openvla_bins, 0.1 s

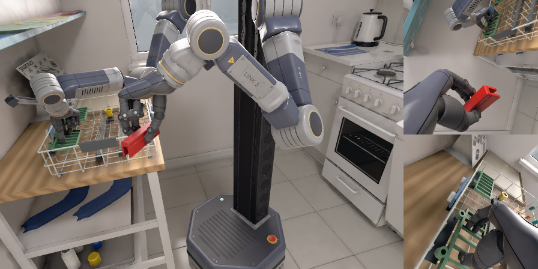R -471 8 854, -6 88 48, -27 -48 84, 42, tips 15 18 125, 24 75 125, 6 75 125, -10 43 56, -22 42 51. L -126 -1 515, -17 96 23, 92 24 -30, 15, tips 16 -31 124, 25 -59 126, 6 -61 125, -10 -43 56, -22 -41 51. Base. Camera 1328, -6 -86 -50

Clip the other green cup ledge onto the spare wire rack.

128 128 128 128 128 128 72 128 128 128 128 128 128 128 128 128 128 128 128 128 128 128 128 128 128 128 128 128 0 128 128 128 128 128 128 128 128 128 128 128 128 128 128 128 128 128 128
